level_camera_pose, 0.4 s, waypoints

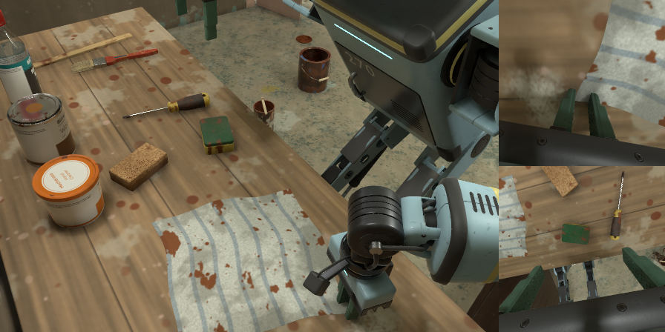R -101 388 817, 0 100 0, -53 0 85, 110. L 158 659 382, -1 100 2, -32 -2 95, 19. Camera 672, 0 68 73, 100 0 0
R475597454500600500447500585110 L540665345499600502468498595019

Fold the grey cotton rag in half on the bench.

L539666346499600502468498595009
